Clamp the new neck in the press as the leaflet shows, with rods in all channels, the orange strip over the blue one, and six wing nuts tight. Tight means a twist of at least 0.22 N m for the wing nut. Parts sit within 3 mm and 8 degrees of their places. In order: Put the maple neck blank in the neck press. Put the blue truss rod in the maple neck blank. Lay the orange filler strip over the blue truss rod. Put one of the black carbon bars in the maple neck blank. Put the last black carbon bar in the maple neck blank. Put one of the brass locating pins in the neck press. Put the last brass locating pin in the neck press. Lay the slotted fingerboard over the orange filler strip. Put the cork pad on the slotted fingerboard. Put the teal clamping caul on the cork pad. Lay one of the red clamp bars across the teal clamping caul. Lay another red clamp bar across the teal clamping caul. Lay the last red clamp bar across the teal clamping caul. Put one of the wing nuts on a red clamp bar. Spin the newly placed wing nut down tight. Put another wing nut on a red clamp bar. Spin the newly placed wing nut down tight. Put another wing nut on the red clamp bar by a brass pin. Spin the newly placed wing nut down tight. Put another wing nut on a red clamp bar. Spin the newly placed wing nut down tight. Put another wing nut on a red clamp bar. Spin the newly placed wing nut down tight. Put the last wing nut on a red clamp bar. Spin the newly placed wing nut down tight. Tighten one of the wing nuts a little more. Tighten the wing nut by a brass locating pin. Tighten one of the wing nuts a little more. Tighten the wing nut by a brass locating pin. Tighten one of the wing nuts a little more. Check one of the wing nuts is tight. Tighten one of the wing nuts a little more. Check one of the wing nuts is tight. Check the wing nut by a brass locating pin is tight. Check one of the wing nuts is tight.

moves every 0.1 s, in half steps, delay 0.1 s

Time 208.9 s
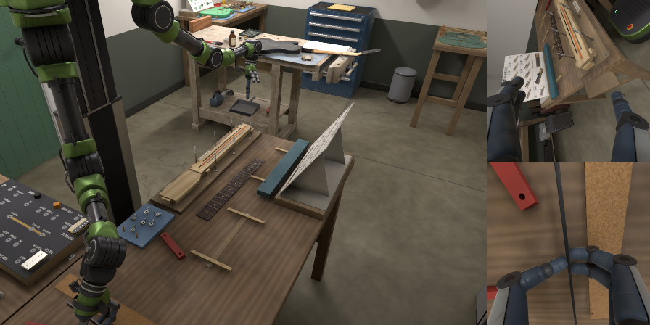C535 R414720377499600498549502587000t500491628i512508630m488508630e383660470 L517683687507552415473583549126t500575645i512426647m488426647e464631659

R503412552502490498500
R502416572502484498500
R503430593504480499500
R505442606502478498500
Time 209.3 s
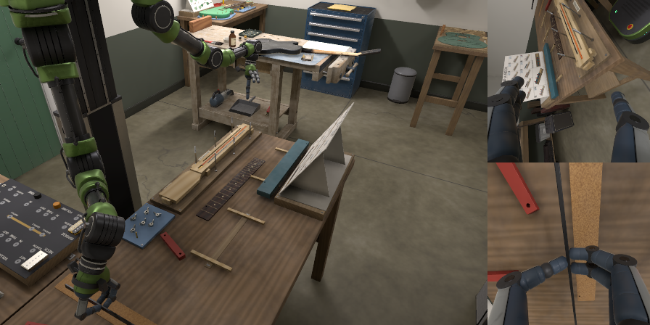C535 R415706385499600498545502589000t500491628i512508630m488508630e381662476 L517683687507552415473583549126t500575645i512426647m488426647e464631659

R504456616502476498500
R505468620502474498500
R504478624502470498500
R506482625502468500500
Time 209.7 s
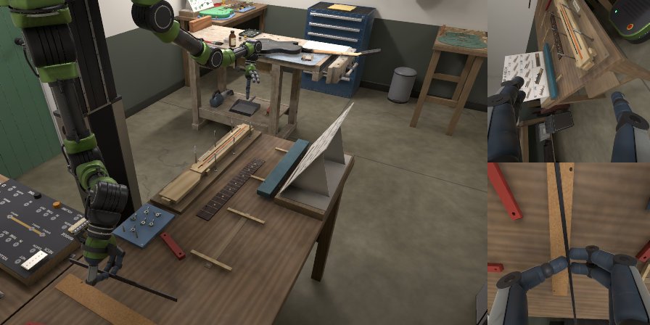C535 R416698403500600499533501594000t500491628i512508630m488508630e375666489 L517683687507552415473583549126t500575645i512426647m488426647e464631659

R506484627502468500500
R506486627502468500500
R504490624502468500500
R505492622502468498500
